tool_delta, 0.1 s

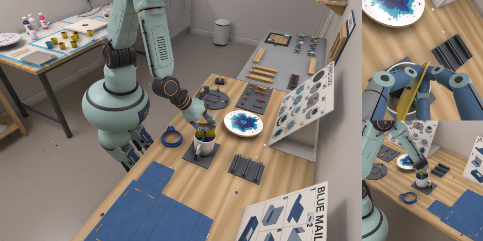R 122 591 650, 68 73 6, 7 2 -100, 0, tips 0 -8 147, 5 5 146, -6 5 145. Base. Camera 737, 0 66 75, 100 -1 0

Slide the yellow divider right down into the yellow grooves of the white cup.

R484501518500500500510t500519489i481487485m518488487 B500500500
